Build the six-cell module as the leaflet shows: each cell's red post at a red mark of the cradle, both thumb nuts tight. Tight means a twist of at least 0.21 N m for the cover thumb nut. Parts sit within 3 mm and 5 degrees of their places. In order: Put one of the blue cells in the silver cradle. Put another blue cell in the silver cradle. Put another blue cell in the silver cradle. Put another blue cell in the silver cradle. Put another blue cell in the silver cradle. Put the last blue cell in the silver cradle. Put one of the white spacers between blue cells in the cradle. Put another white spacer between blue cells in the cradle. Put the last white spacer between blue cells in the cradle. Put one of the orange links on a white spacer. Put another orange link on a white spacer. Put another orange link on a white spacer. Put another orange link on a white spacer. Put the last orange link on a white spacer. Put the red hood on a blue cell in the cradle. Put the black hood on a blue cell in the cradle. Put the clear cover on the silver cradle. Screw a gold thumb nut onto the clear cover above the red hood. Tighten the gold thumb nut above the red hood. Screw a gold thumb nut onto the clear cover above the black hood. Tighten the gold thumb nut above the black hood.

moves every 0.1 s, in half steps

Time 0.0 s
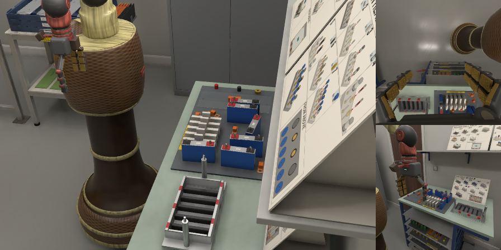C537 R396696592500600500517500599132e398567678

R498496504
B500497500
B502490500
B504480500
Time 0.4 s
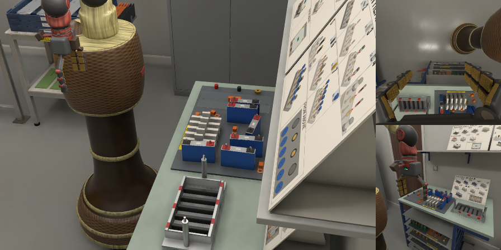C537 R395696590500600499517501599132e398567676

R498500495 B505470500
B506462500
B507454500
B509448501
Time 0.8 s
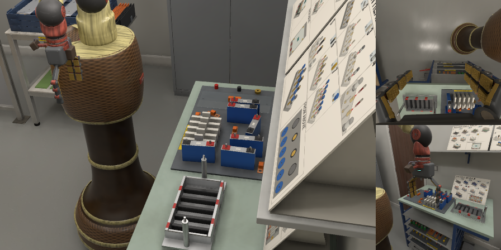C537 R395696573500600500517500599132e398567660

B509445501
B509444500
B509444500
B509447500
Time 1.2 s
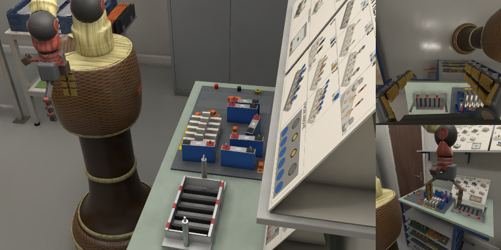C537 R396696549500600500517500599132e398567638

B508452500
B507458500
B506466501
B504476501
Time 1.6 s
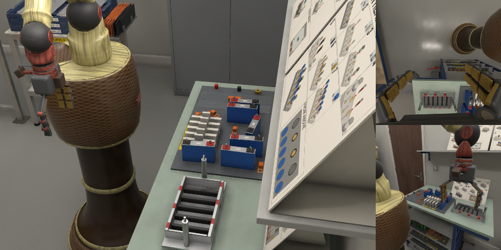C537 R396697532500600500517500599132e398567621

B502486500
hold
R498496505
hold
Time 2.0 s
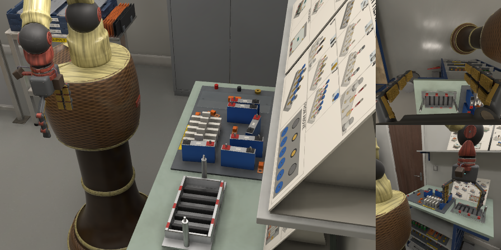C537 R396696531500600500517500599132e398567617

hold
hold
hold
hold
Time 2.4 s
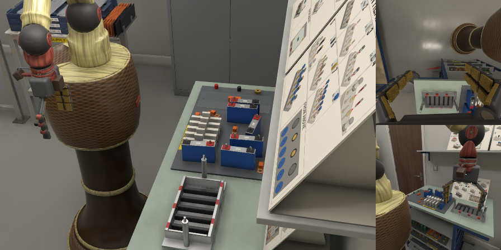C537 R396697530500600500517500599132e398567616

hold
R506496507500500500460
R518496508500500500460
R550498515500502500460
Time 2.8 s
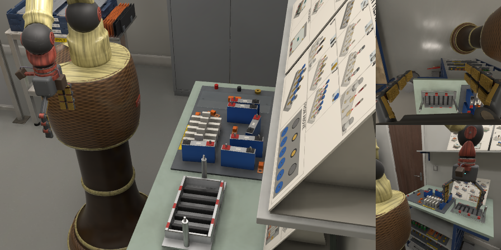C537 R399696531500600500517500599132e398567617

R582498523
R611496531
R626496536501502498500
R632498538501502498460
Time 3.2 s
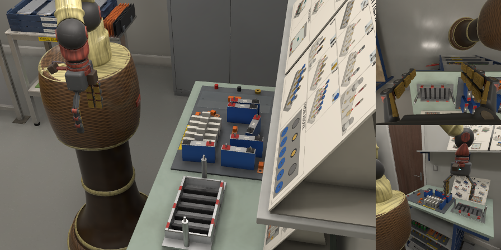C537 R422697537499600500519500598114e405566620

R631498535499502497460
R631496535499502497460
R631496535502502496460
R633496536502502496460
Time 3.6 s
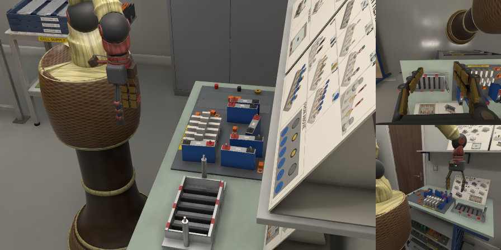C537 R450697544499600500521501598079e414566622

R633496536501502498460
R633496536499504497467
R633496536
R632500538502502496500
